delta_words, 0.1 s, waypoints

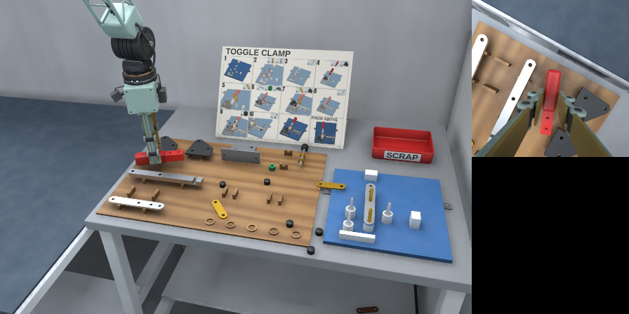R -283 692 1083, 0 100 0, -7 0 100, 29. Base. Camera 744, -3 55 83, 100 6 0

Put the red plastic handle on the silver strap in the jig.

R right 29 up 27 near 7 tipaway 0 close 29 B500500500
